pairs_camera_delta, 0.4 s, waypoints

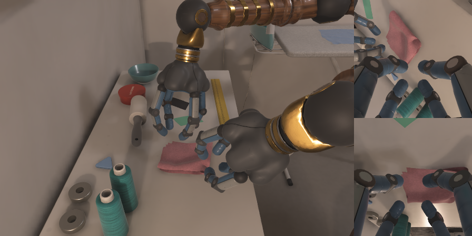R -2 28 732, -14 94 30, 48 33 -81, 51, tips 0 -35 179, 35 0 179, 0 35 179, -35 0 179. L 81 89 581, -43 34 84, 82 53 21, 32, tips 0 26 179, 26 0 179, 0 -26 179, -26 0 179. Camera 504, -3 -82 -58

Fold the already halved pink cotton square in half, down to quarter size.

R: position x=+7 y=+2 z=-4 rotation rx=-3.3 ry=+4.5 rz=-1.1 grip=+1 thumb thumb_x=+0 thumb_y=+1 thumb_z=+0 index index_x=-1 index_y=+0 index_z=+0 middle middle_x=+0 middle_y=+0 middle_z=+0 ring ring_x=+0 ring_y=+0 ring_z=+0 | L: position x=+10 y=+11 z=-17 rotation rx=-2.3 ry=+2.0 rz=+4.8 thumb thumb_x=+0 thumb_y=+0 thumb_z=+0 index index_x=+0 index_y=+0 index_z=+0 middle middle_x=+0 middle_y=+0 middle_z=+0 ring ring_x=+0 ring_y=+0 ring_z=+0
